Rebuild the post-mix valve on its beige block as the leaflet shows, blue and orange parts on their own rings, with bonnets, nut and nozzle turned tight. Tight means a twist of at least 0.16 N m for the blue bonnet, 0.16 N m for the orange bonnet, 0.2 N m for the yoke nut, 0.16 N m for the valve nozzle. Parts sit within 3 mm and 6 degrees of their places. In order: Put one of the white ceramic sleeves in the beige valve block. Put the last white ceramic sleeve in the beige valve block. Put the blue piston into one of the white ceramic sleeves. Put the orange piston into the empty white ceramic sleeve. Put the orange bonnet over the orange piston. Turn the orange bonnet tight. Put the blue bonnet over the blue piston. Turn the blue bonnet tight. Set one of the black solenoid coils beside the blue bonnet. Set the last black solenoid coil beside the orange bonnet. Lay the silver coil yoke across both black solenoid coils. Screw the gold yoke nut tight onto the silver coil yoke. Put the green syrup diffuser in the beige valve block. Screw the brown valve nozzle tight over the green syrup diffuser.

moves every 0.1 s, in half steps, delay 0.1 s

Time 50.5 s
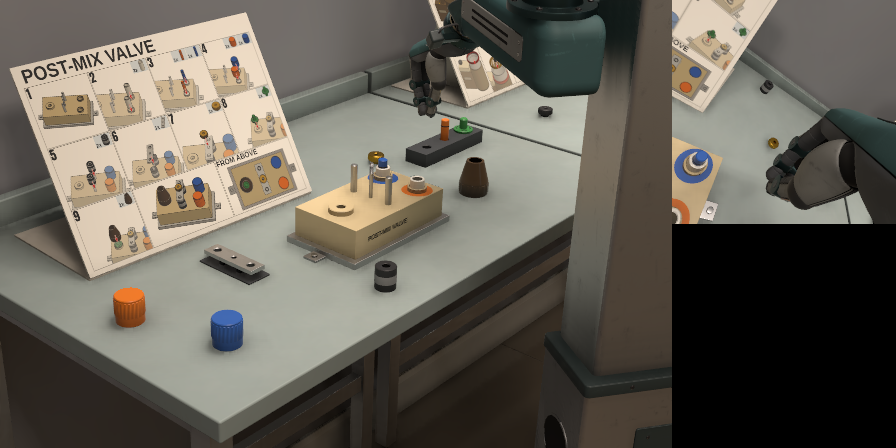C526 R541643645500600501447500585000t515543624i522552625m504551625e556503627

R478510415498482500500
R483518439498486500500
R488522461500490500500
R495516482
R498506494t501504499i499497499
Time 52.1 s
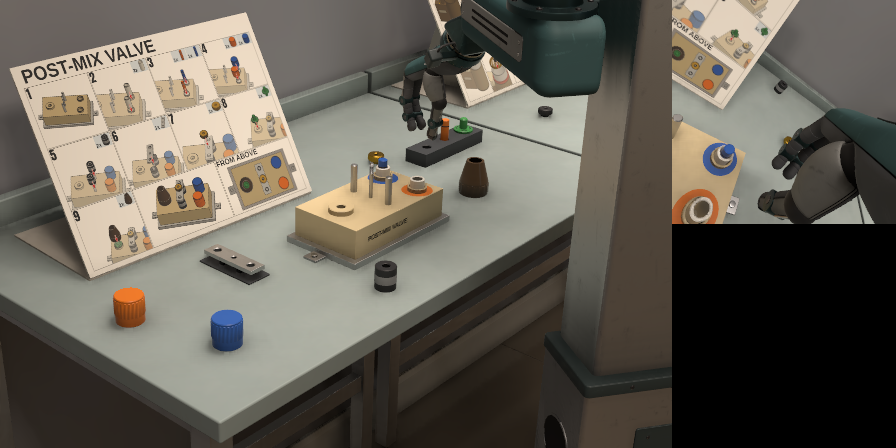C526 R541649647500600500449500586028t515526625i521568625m504569625e554508629

R525508603500518500500
R527508603500516500500
R527508601502516500500
R527508603502514500500
R527506603502514500500
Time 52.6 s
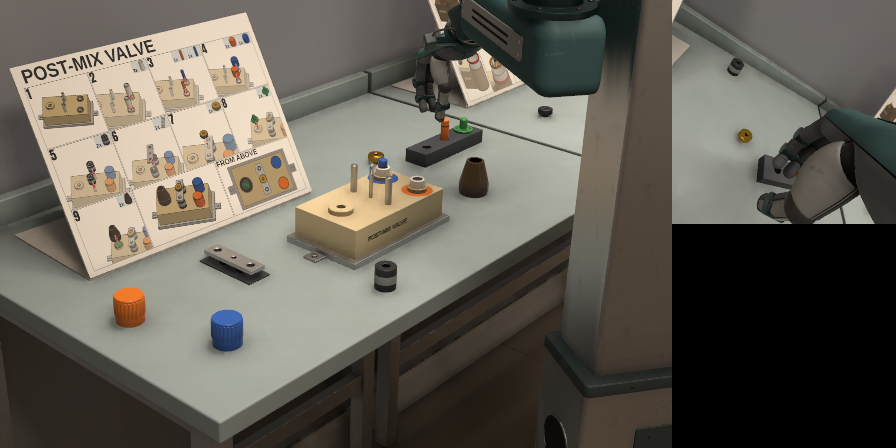C526 R546651673500600500463500593029t515525625i521569625m504569625e564511635

R527506603500512500500
R525508599500512500500
R522508589500510500500
R520510575502508500500
R515516553
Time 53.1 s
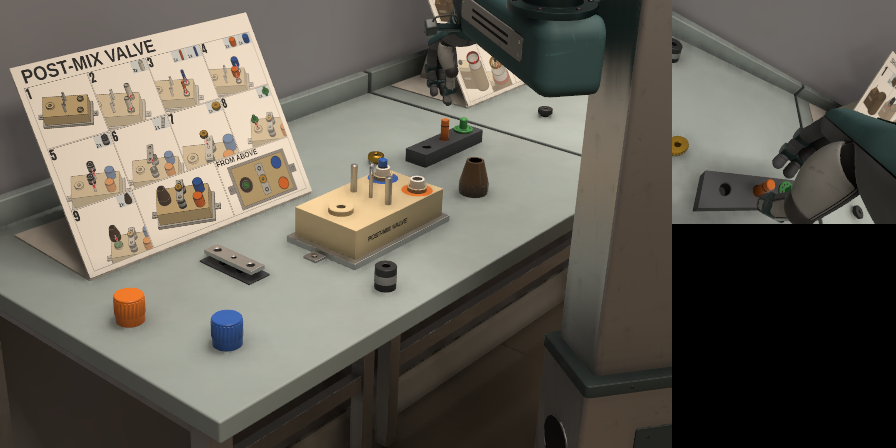C526 R552653698500600499473501596029t515525625i521569625m504569625e572517641

R510520534502502500500
R505514514
R502506504
hold
R502500500
R502502500t500503499
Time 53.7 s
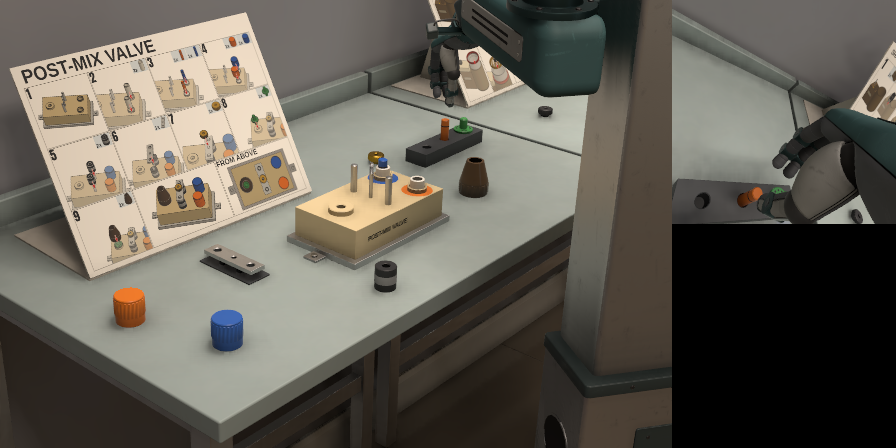C526 R554656704500600500475500597029t515525625i521569625m504569625e574523643

R500518500t500507499i500498500m500499500
R500534498t500505500i500496500m500495500
R500542498
R500540500t500503500i500496500m500495500
R500534500t500504500i500496500m500495500
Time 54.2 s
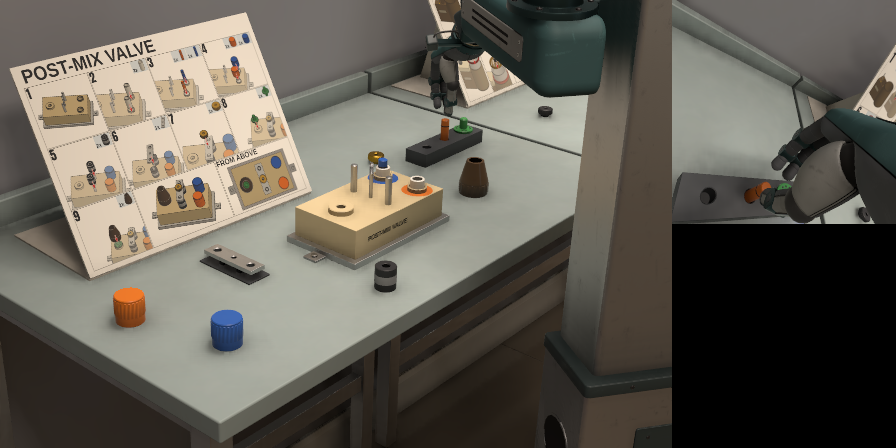C526 R554662704500600500475500597020t515530624i521566625m504565625e573528644

R500524500t500504500i500496500m500495500
R500512500t500504500i500496500m500495500
Rt500504500i500496500m500495500
R500502500t500504500i500496500m500495500
Rt499499500i500495500m500500499
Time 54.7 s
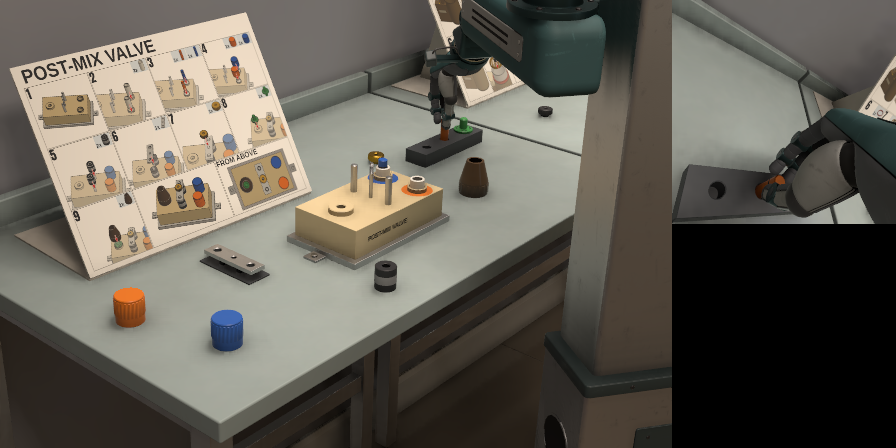C526 R554668704500600500475500597009t516535625i521560625m504559626e573533645

Ri500495500m500501499
R500500500t500504499i500499500m500497499
R500496500t501510497i499499498m500495499
R500484500t501513496i499497498
R500468500m501495498
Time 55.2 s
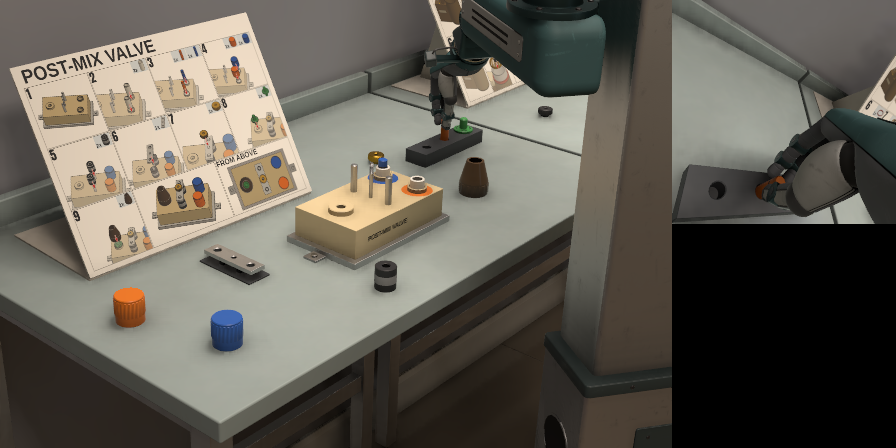C526 R554667704500600500474500597006t515536625i521557625m504558626e573533645

R500448496t500509497
R497434488i500495499
R490436458500496500500
R482448427500492500500t500510497i500495498m500494498
R479460407498490500500t501512496i499494497m500493497
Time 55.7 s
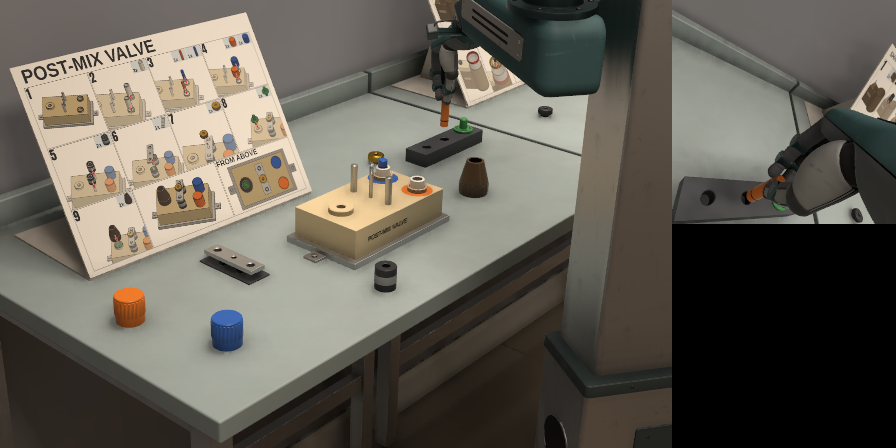C526 R553655700500600501474499596005t516537624i521556625m504558626e573520642

R477466403498490500500t501513496
R477474401498488500500
R477478399498486500500
R475482397498486500500
R473484397498484500500
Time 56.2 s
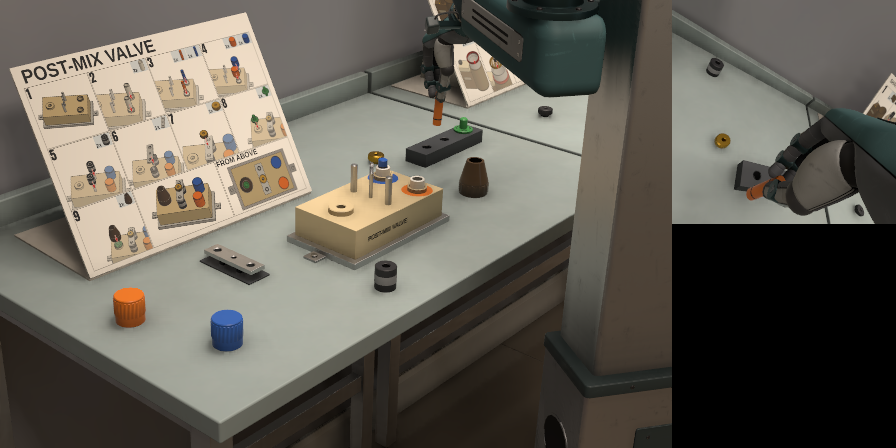C526 R548646676500600500464500593004t516537624i521556625m504557626e567507635

R473490395500484500500
R475494395500482500500
R475498395498480500500
R475502397498480500500
R475506405498480500500
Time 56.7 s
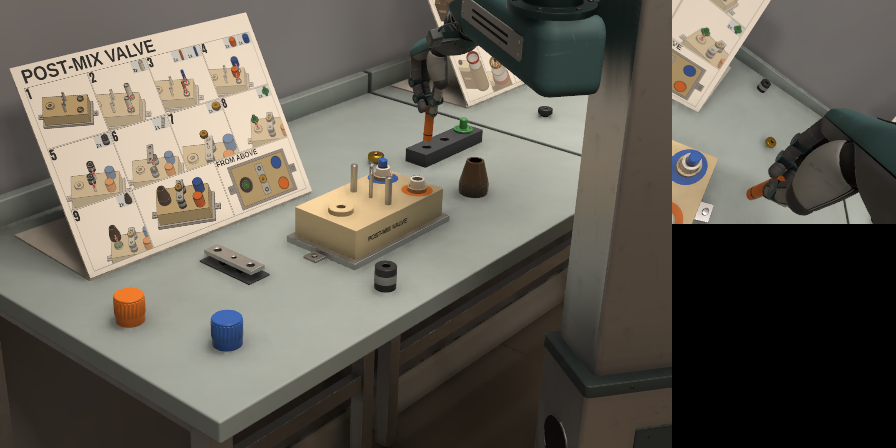C526 R542643649500600501450500587004t516537624i521556625m504557626e558503628

R478510421500482500500
R485516443500486500500
R490522462498492500500t499508497i500496499
R493516482
hold
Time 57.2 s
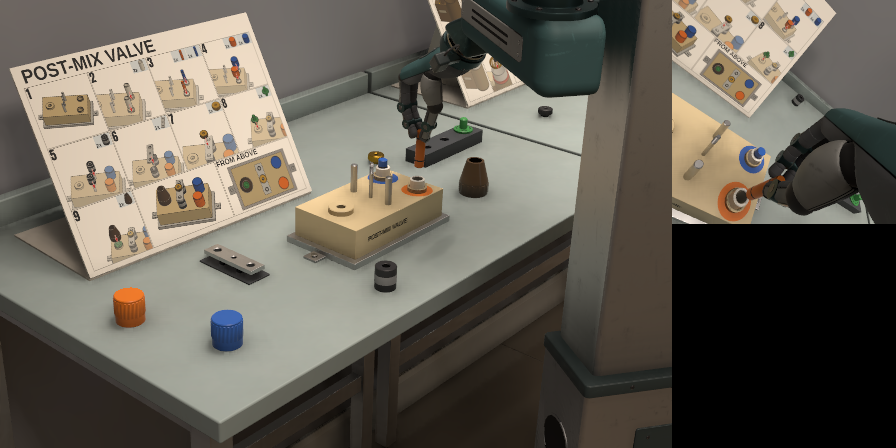C526 R538646631500600500439500579004t516537624i521556625m504557626e548507624

Ri500497499
hold
R500500500
R500508502
R500514504
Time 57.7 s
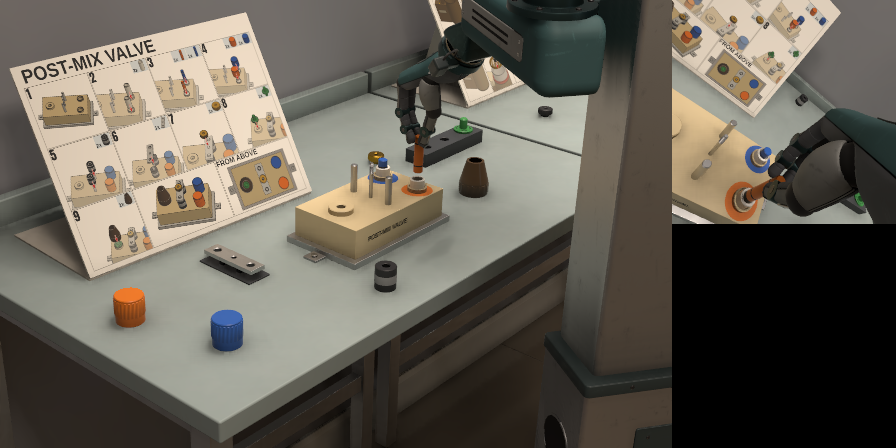C526 R537647631500600500439500579005t516537624i522556625m504557626e547509624

R502516504
R502518502
R500522502
R500528500
R500530498
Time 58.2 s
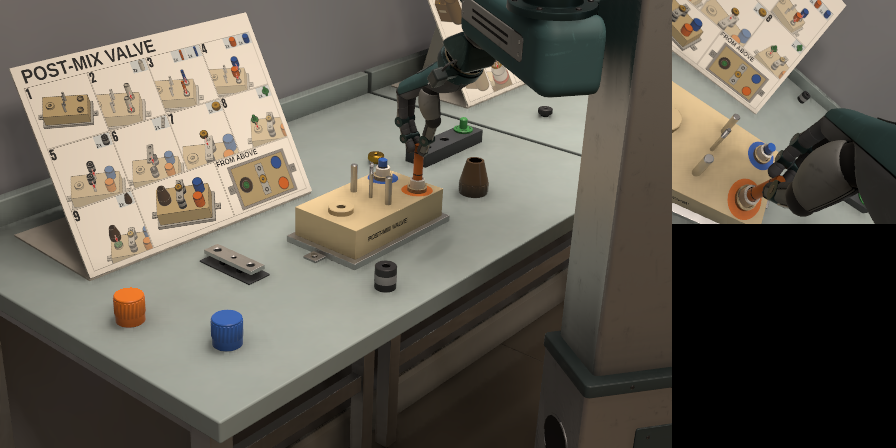C526 R537652631500600500439500579005t516537624i522556625m504557626e546513626

R500530498
R500530498
R500528498
R500522498
R498512500
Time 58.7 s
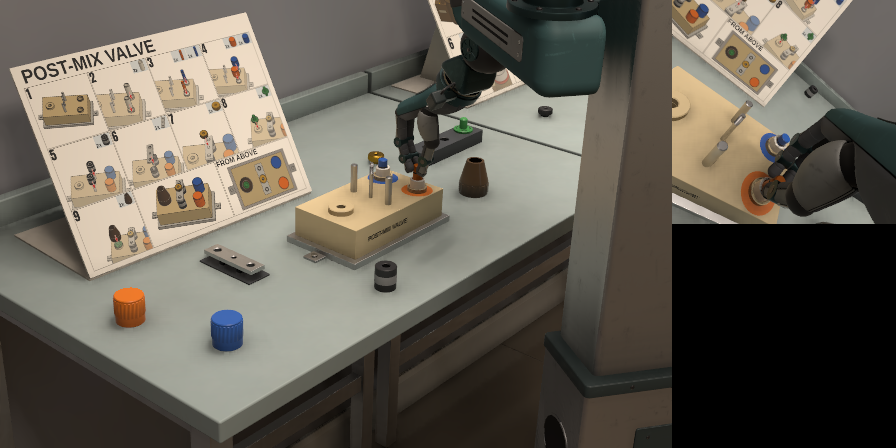C526 R537660631500600500439500579005t516537624i522556625m504557626e544521628

hold
hold
Rt499508498m501495498
Rt500503499i500499499m500498499
R500500500t500499500i500501500m500501500
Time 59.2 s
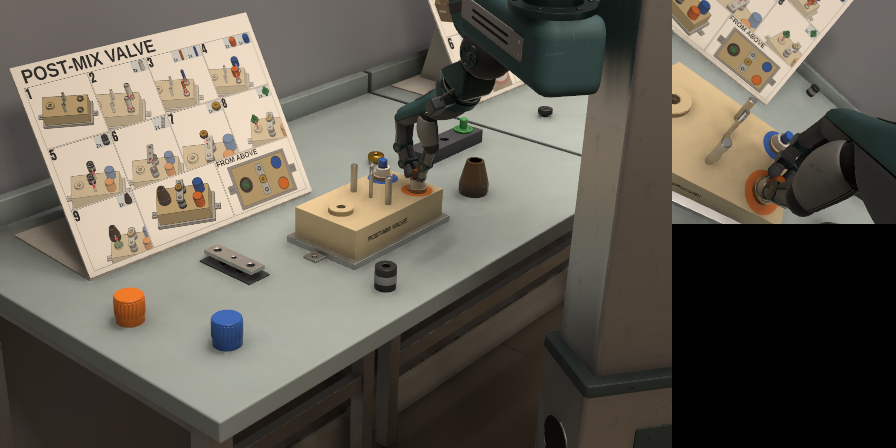C526 R537661631500600500439500579005t516536624i522556625m504557625e544523628

Rt500497500i500504500m500503500
Rt500496500i500505500m500505500
hold
hold
Rt500499500i500501501m500502500
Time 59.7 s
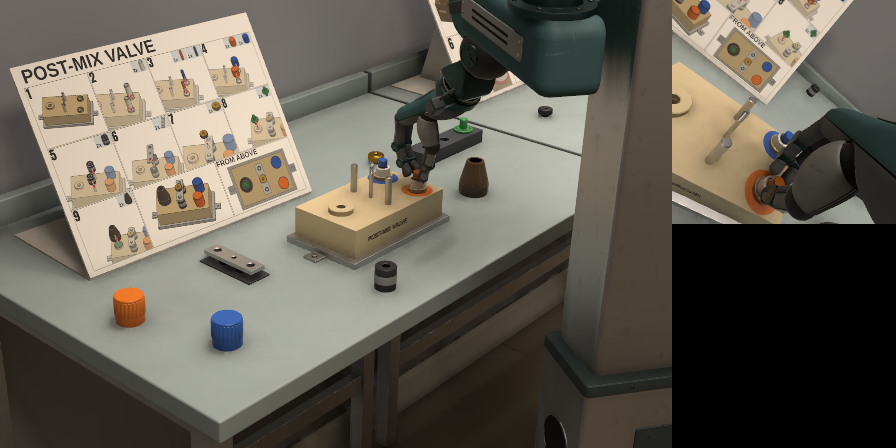C526 R537661631500600500439500579015t516532624i522561625m504562625e544523628

Ri500501501
Rt499499500
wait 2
R500482500
R498464496500498500500t500494500i499506500m500505500
R487448489502494500500t500482500i499518500m500517500
R473444475500488500500t500483500i500518500m500517500
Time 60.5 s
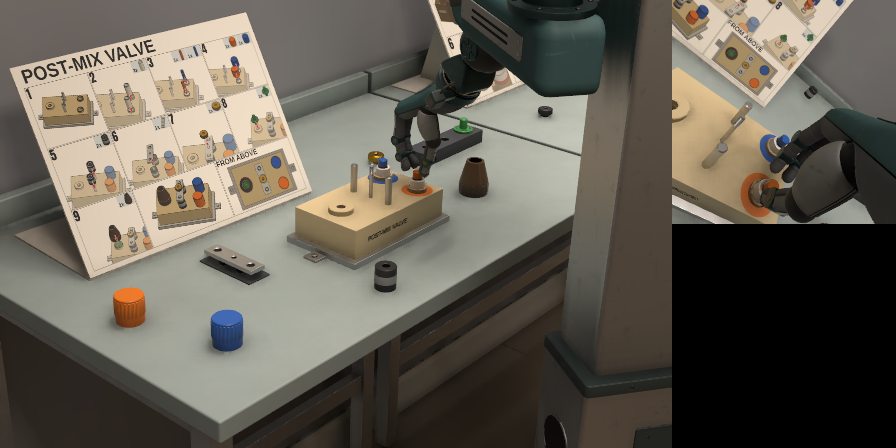C526 R537658631500600500438500579019t515529624i521563626m504564625e544519627

R446454457500478500500
R425472440500470500500
R412488430500466500500
R408496428500466500500
R408504426498466500500
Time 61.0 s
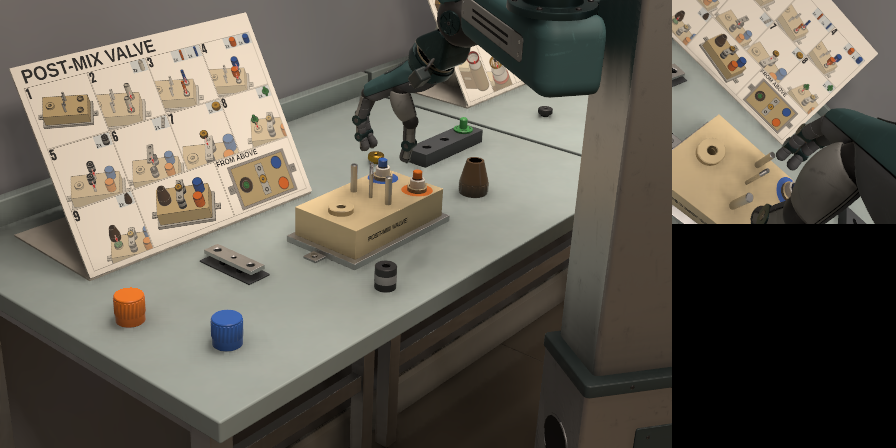C526 R522648620500600500423500564053t515513624i521581626m504581625e536508613

R408506424498468500500
R408508424498470502500
R408510424500472502500
R410512424500472502500
R410512424500474500500
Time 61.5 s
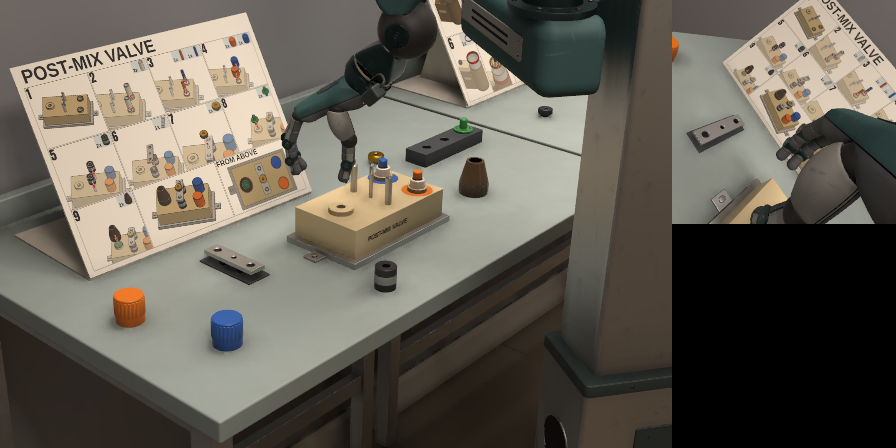C526 R499650602500600500409500541054t515513624i521581626m504581625e524509595

R410510424500476500500
R410510424500478500500
R410510424500478502500
R412512426500480502500
R412512426500482500500
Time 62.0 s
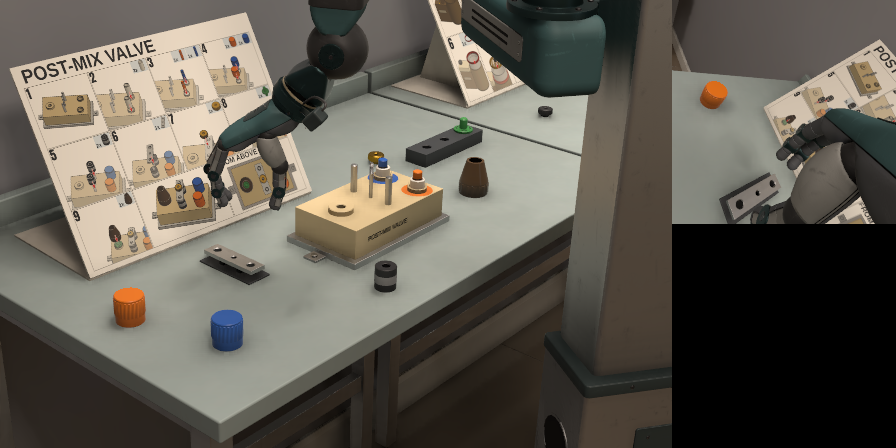C526 R476653584500600500402500519054t515513624i521581626m504581625e517513579

R412514426498482500500
R412516426500484502500
R414518428500484502500
R425516436500488500500
R435516447500490500500
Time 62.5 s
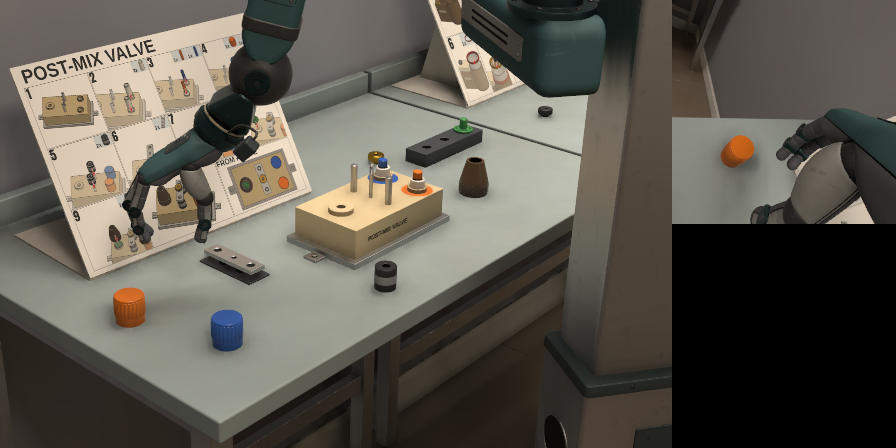C526 R453657566500600500400500504054t515513624i521581626m504581625e513521567

R454520462500494502500
R473524475500496502500
R489518487
hold
R500500500
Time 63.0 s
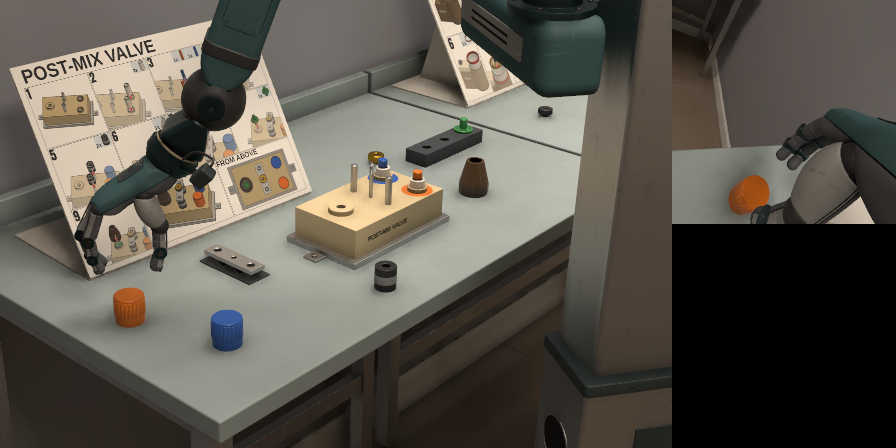C526 R442662557501600500400501498054t515513624i521581626m504581625e510530562

hold
hold
hold
R500518500t500504500i500498500m500499500
R500536500t500508500i500496500m500498500
R500546500t500505500i500495500m500495500
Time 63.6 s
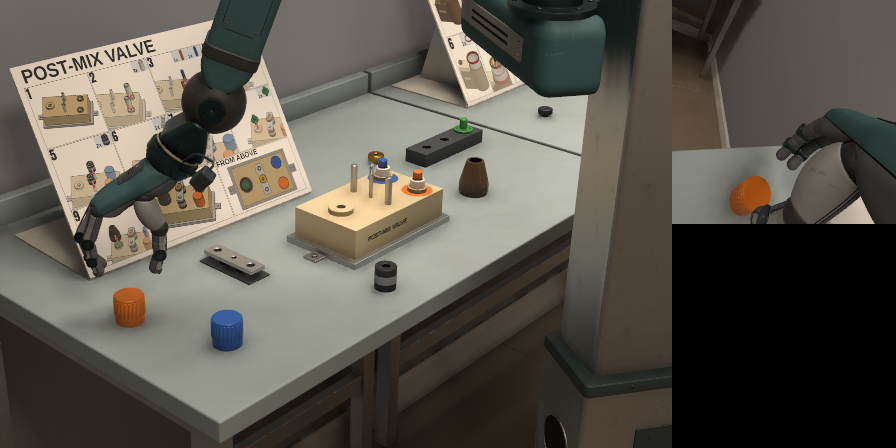C526 R442663557500600500400500498053t515513624i521581626m504581625e510532562

R500544500t500505500i500495500
R502536500t500504500i500495500m500495500
R502524500i500494500m500495500
R500512500t500504500i500494500m500495500
R500506500t500504500i500494500m500495500
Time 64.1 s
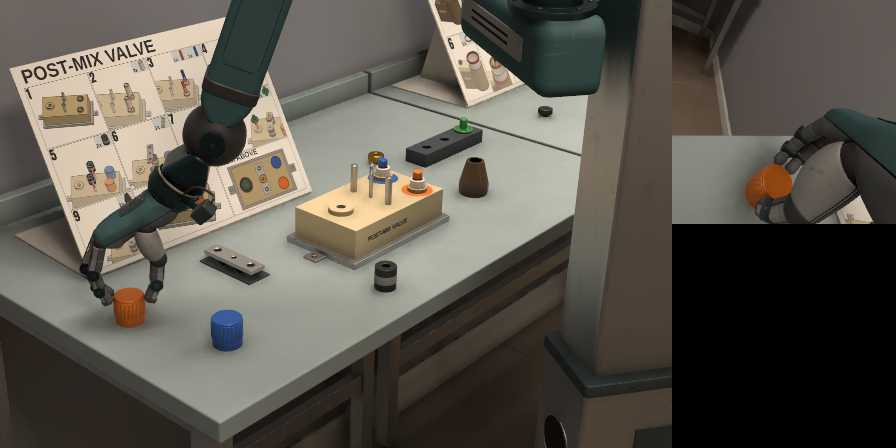C526 R442673557500600500400500498037t515521625i521573626m504574625e509541562

R500502500t500504500i500499500m500495500
Rt500501500i500498500m501500500
Rt500506499i500495499m500499500
Rt501511497i499492498m500498499
R502498500t501514497i499490498m500496499
R502484500
R504468504i500490498m500495499
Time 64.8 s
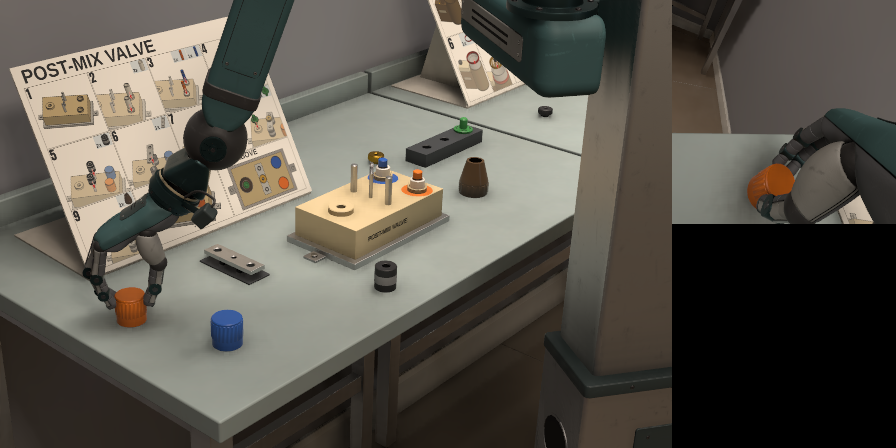C526 R443674557500600500400500498031t515524624i521569626m504571625e509542562

R519456515500504500500t501513497
R540452530500506500500
R560456547500510500500
R577464562500512500500
R585470568500514500500
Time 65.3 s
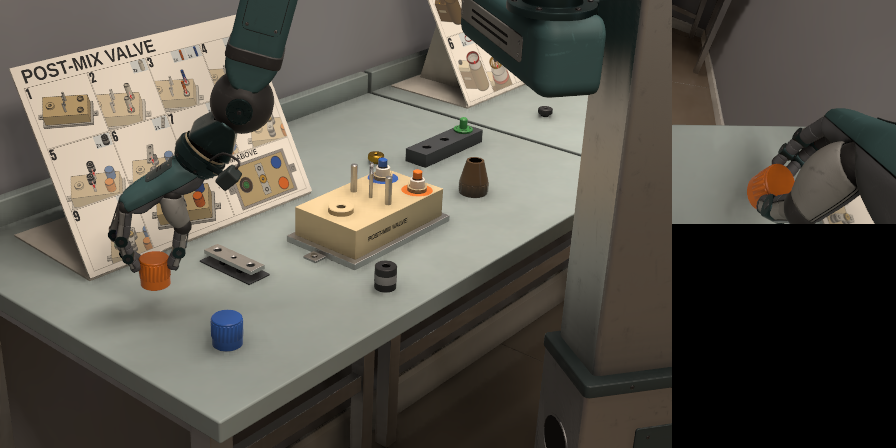C526 R452663564499600500400499503031t515524624i522569626m504570625e511529565

R588472570500516498500
R588472572500518498500
R588472572500518498500
R588474572500518498500
R588476572500520498500
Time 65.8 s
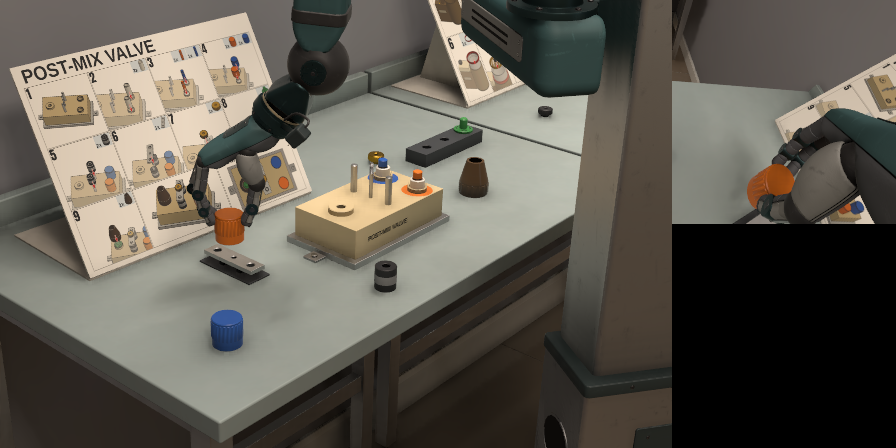C526 R474655581499600500402500518031t515524624i522569626m504570625e515516576

R588474574500522500500
R588474574500524500500
R590474574500524500500
R588476574500526498500
R590476574500528498500
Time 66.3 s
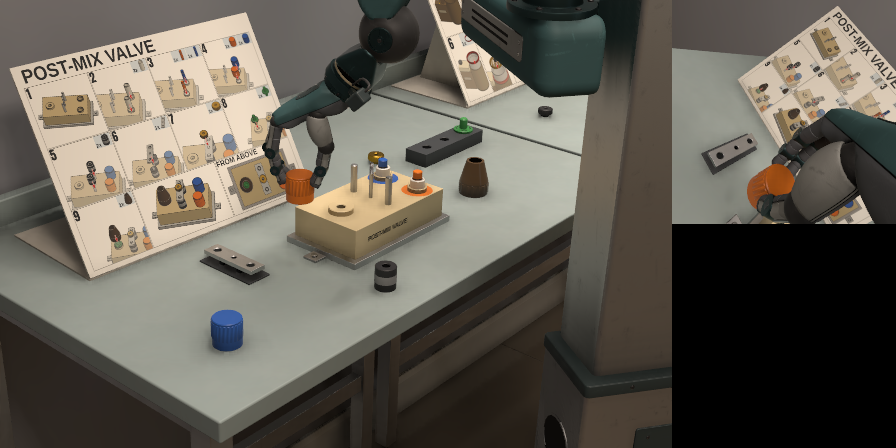C526 R497648599499600500408499538031t515524624i522569626m504570625e523508591

R588476574500528500500
R590476574502530500500
R590480576500532498500
R592492576500534498500
R590504576500534500500
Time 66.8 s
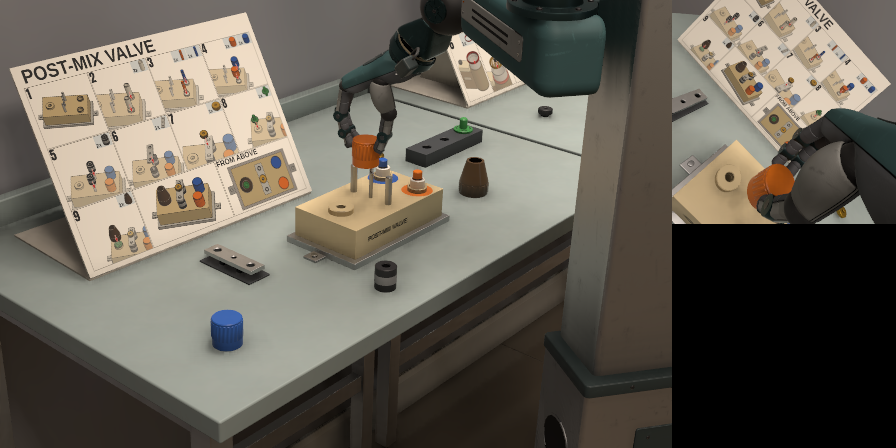C526 R519643617500600499421500562031t515524624i522569626m504570625e535503607

R581516568502532500500
R569524557502526500500
R548530540500518498500
R529530527500512498500
R515520513
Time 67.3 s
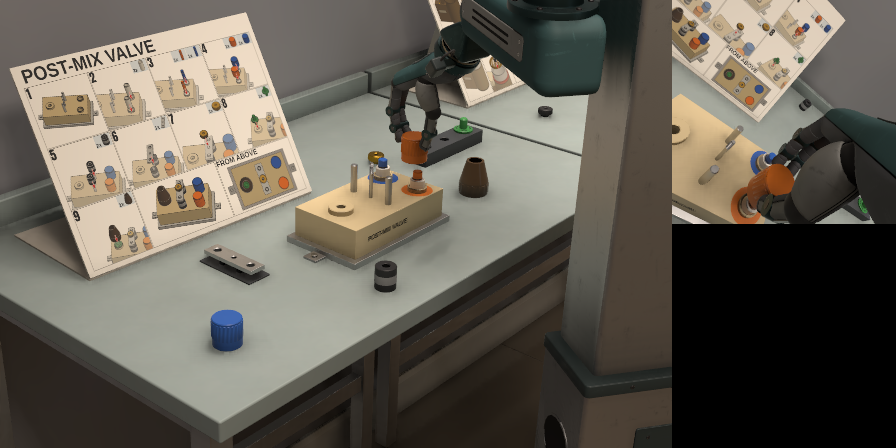C526 R536649630500600499438500578031t515524624i522569626m504570625e546509624

hold
hold
R502500500
hold
R502506502
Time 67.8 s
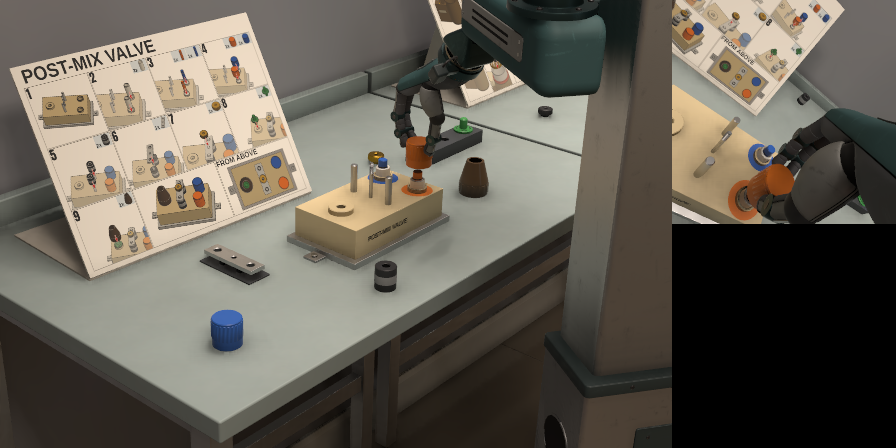C526 R537650631500600500438500579031t515524624i522569626m504570625e546510625

R502510504
R500514502
R500516500
R500520500
R502522500
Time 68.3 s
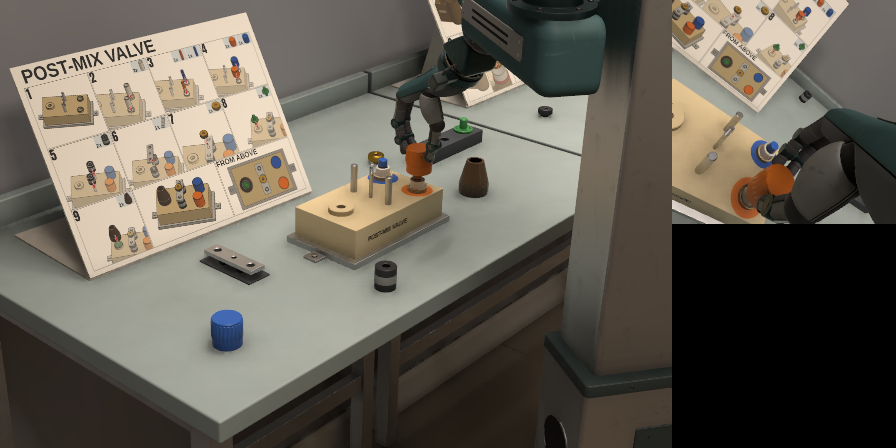C526 R537653631500600500438500579031t515524624i522569626m504570625e546513626

R502524500
R500524500
R500518500
R500510500
hold
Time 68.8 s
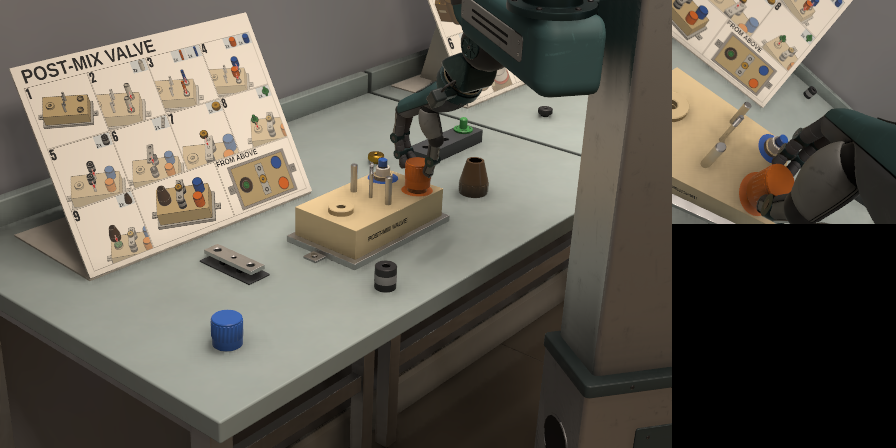C526 R537658631500600500438500579031t515524624i522569626m504570625e544520628

R502502500
hold
hold
R504502502491524514500
R506504502483550531500t502513497i498489497m501495498
R510506502478570547500
